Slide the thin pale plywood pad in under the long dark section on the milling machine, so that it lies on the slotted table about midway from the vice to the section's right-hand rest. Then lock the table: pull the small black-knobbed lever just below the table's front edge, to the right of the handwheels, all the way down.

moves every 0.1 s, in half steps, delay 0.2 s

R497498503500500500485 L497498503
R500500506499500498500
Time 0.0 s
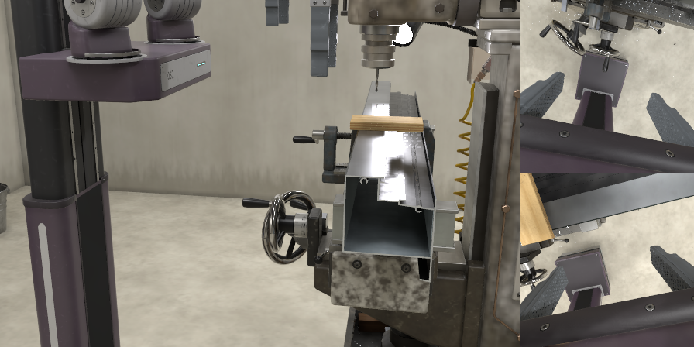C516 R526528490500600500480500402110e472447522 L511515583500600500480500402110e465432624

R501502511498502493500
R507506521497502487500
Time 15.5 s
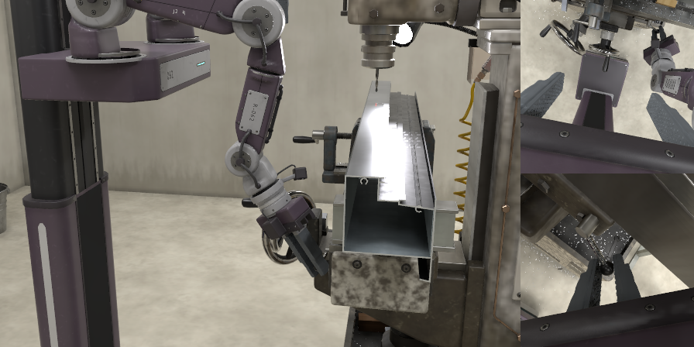C516 R532633533555583488549457424018e501513540 L511515582500600500480500402110e465432624

R507522529522530496500
R506516531518528496500
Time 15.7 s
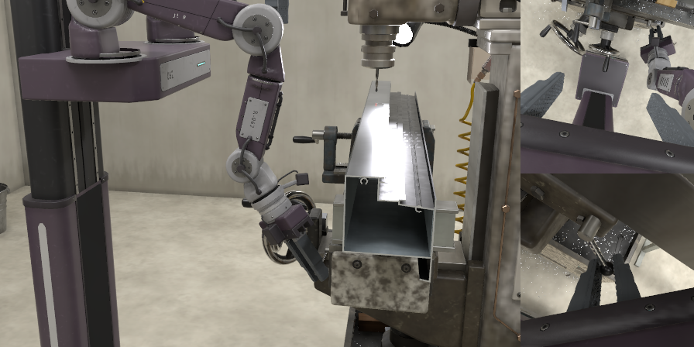C516 R532636535555583488539463416018e501516543 L511515582500600500480500402110e465432624

R505510528516524496500
R504506524514518495500
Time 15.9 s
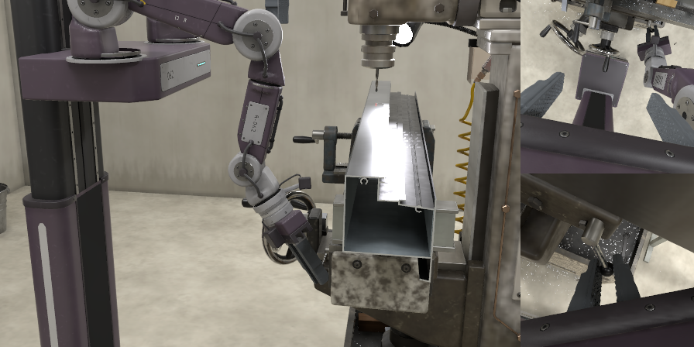C516 R533638537554583488529468410018e501518546 L511515582500600500480500402110e465432624

R501502519509512498500
hold
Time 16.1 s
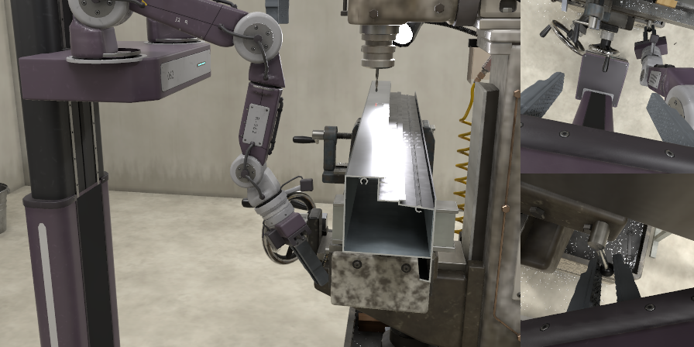C516 R533639539555583489522473406018e500519548 L511515582500600500480500402110e465432624

hold
hold
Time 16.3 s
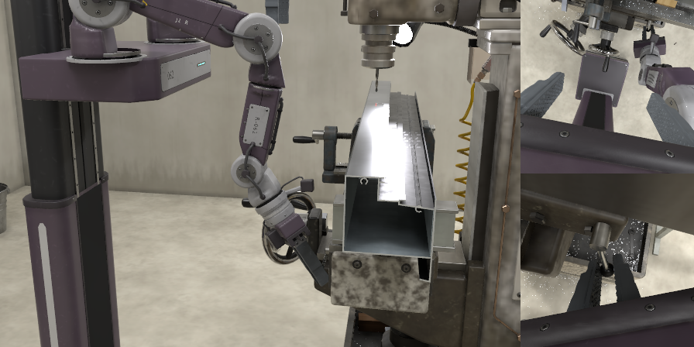C516 R533639539554583488519474405018e500519549 L511515582500600500480500402110e465432624

hold
R499498504500500500500
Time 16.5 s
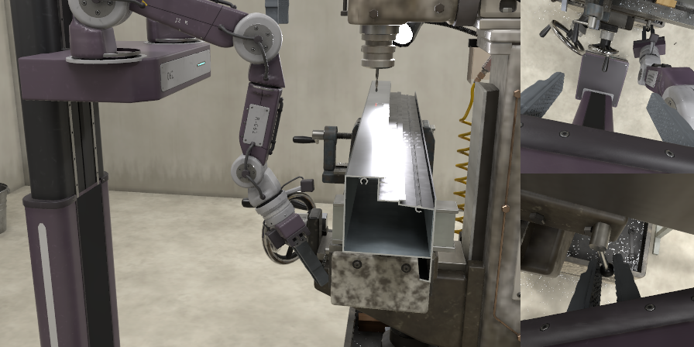C516 R533639539554583488519474405018e500519549 L511515582500600500480500402110e465432624

hold
hold
hold
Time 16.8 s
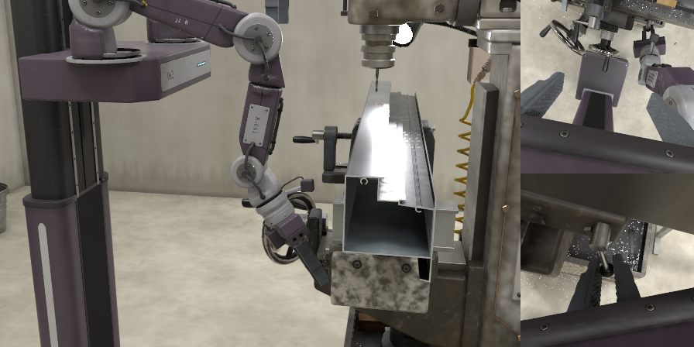C516 R533639539554583488519474405018e500519548 L511515582500600500480500402110e465432624

R499498502
hold
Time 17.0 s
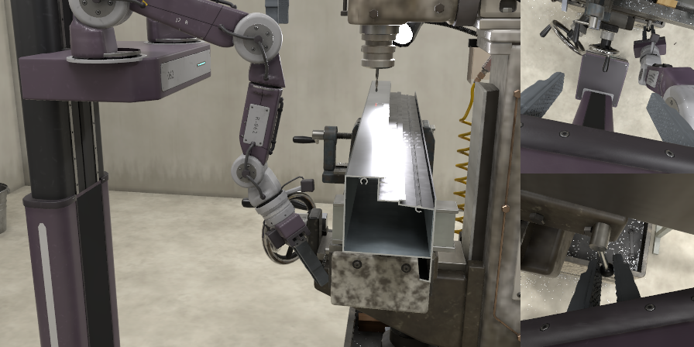C516 R533639539554583487519474405018e500519548 L511515583500600500480500402110e465432624

hold
hold
hold
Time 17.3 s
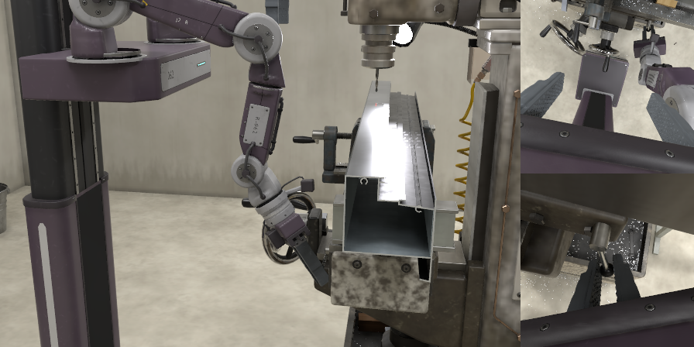C516 R533639539554583488519474405018e500519548 L511515583500600500480500402110e465432624

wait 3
R498498499500500500537
hold
hold
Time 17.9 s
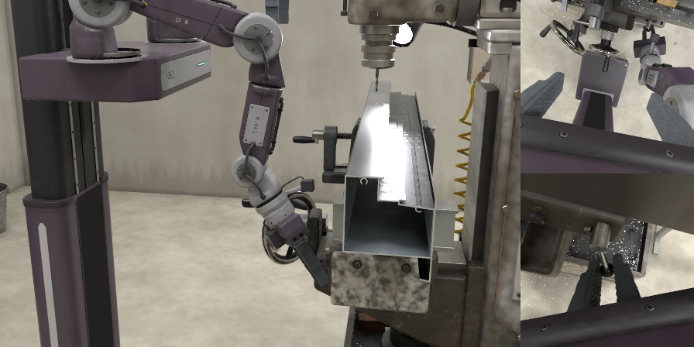C516 R533639539554583488519474405018e500519548 L511515583500600500480500402110e465432624

hold
R498498501
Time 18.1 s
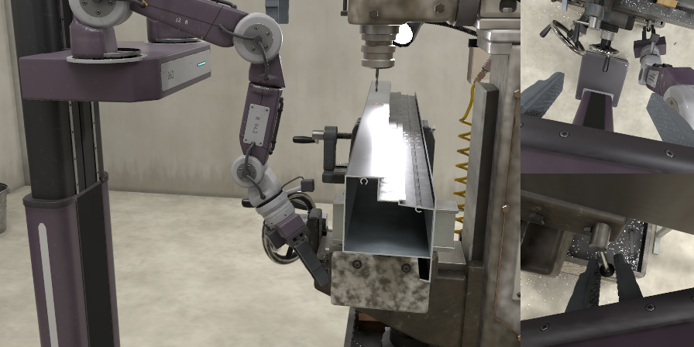C516 R533639539554583488519474405051e500519548 L511515583500600500480500402110e465432624

R496494507
R492488514501498498500
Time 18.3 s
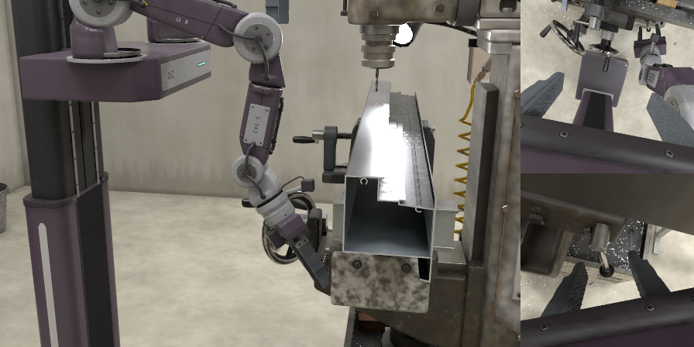C516 R533639539554583488519474405055e500519548 L511515583500600500480500402110e465432624

R484478512
R478468506
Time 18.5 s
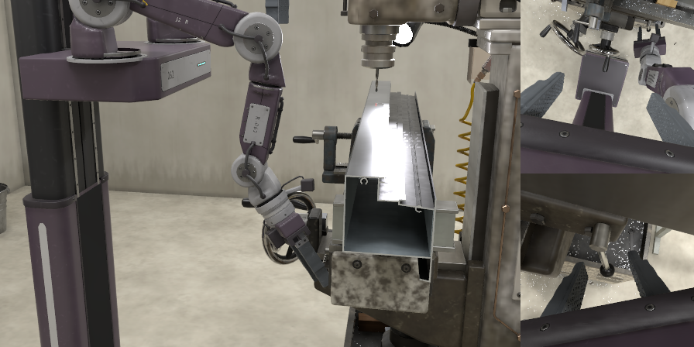C516 R533638540554583488519474405055e500518549 L511515583500600500480500402110e465432624

R472458503501500502500
R471448500501500504500
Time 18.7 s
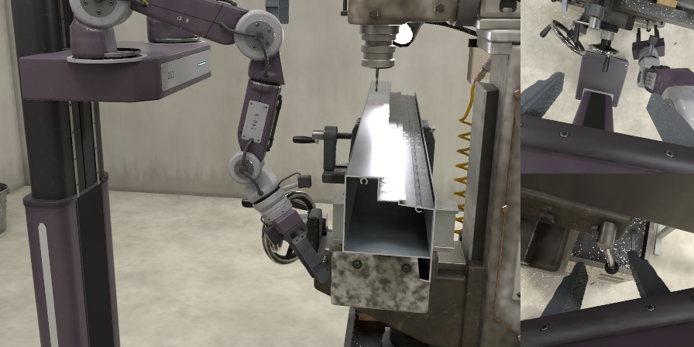C516 R531636541555583488519474405055e501515550 L511515583500600500480500402110e465432624

R471440494500500506500
R472436490502500509500
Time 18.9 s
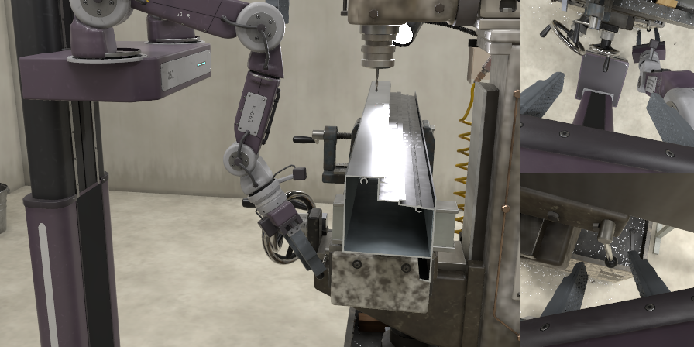C516 R528631542554584489520475405055e502509550 L511515583500600500480500402110e465432624

R475438487503500511500
R480446488503500513500
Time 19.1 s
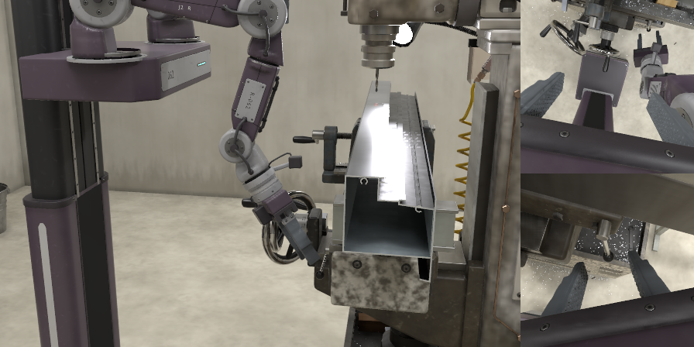C516 R525624541552585489520475405055e503502549 L511515583500600500480500402110e465432624

R486460490501500511500
R489472493
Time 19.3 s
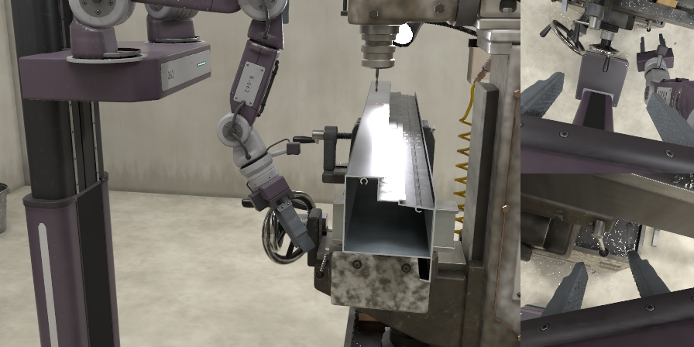C516 R523618540548587490521478405055e502494546 L511515583500600500480500402110e465432624

R493486496499500502500
R496494499
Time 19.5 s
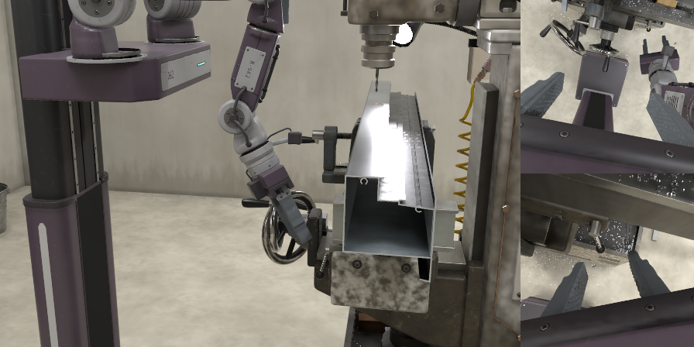C516 R521614539545589491522479405055e502490545 L511515583500600500480500402110e465432624

hold
hold
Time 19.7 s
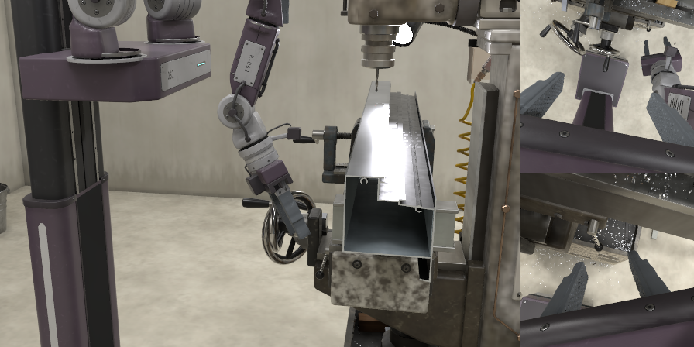C516 R521613538545589491522479405055e502489545 L511515583500600500480500402110e465432624

hold
hold
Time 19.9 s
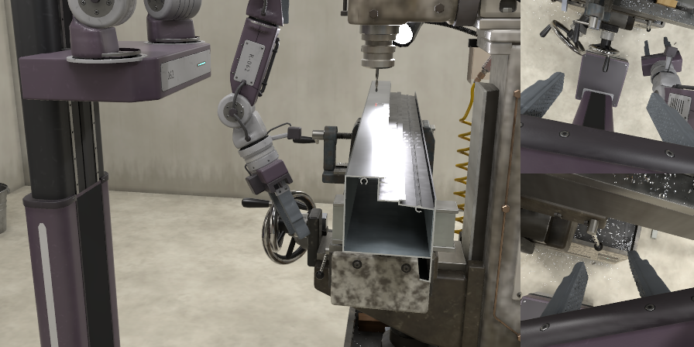C516 R521613538544589490522479405055e502489545 L511515583500600500480500402110e465432624

hold
hold
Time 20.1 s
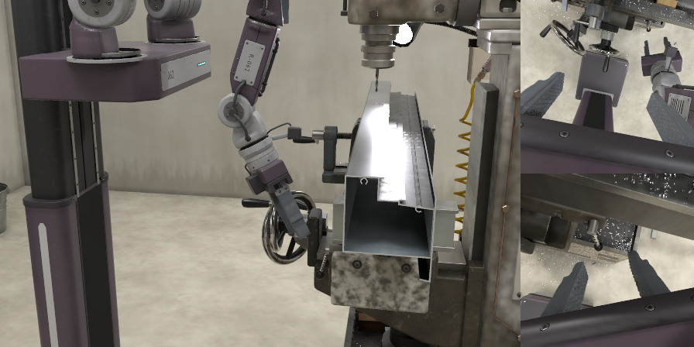C516 R521613538544589490522479405055e502489545 L511515583500600500480500402110e465432624

hold
hold
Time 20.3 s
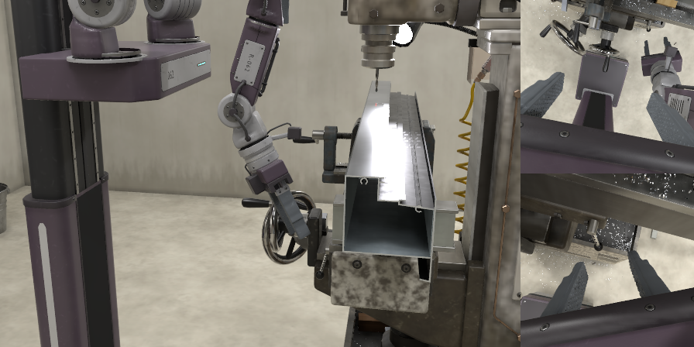C516 R521613538544589490522479405055e502489545 L511515583500600500480500402110e465432624

hold
hold
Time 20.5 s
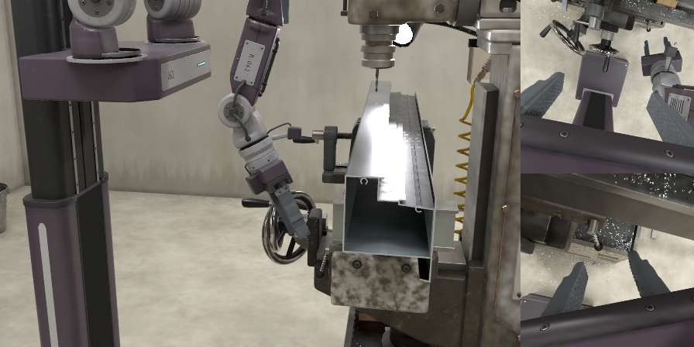C516 R521613538545589490522479405055e502489545 L511515583500600500480500402110e465432624

done
